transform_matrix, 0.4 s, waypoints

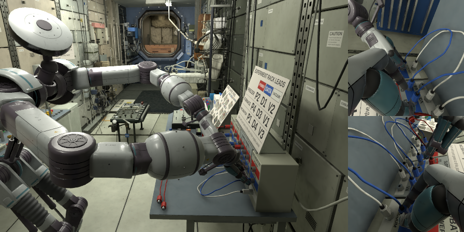R 985 -215 113, 64 -2 -77, 2 100 0, 3, tips 21 42 153, 23 75 155, 8 56 78. L 929 -44 161, 71 2 -71, -2 100 0, 16, tips 22 -33 153, 23 -84 155, 9 -54 93. Base. Camera 746 -1047 653, -5 95 -32, 100 5 -1
right matrix: -0.769 0.024 0.639 0.985 0.015 1.000 -0.019 -0.215 -0.640 -0.005 -0.769 0.113; gripper: 0.003; thumb: 0.021 0.042 0.153; index: 0.023 0.075 0.155; middle: 0.008 0.056 0.078
left matrix: -0.706 -0.024 0.707 0.929 -0.014 1.000 0.020 -0.044 -0.708 0.005 -0.707 0.161; gripper: 0.016; thumb: 0.022 -0.033 0.153; index: 0.023 -0.084 0.155; middle: 0.009 -0.054 0.093
base: 0.000 0.000 0.000

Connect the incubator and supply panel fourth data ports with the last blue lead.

right matrix: -0.766 0.025 0.643 0.985 0.016 1.000 -0.019 -0.215 -0.643 -0.004 -0.766 0.115; gripper: 0.005; thumb: 0.021 0.041 0.153; index: 0.024 0.076 0.155
left matrix: -0.710 -0.022 0.704 0.911 -0.031 1.000 0.001 -0.043 -0.704 -0.021 -0.710 0.178; gripper: 0.014; thumb: 0.022 -0.034 0.153; index: 0.023 -0.082 0.155; middle: 0.009 -0.055 0.093
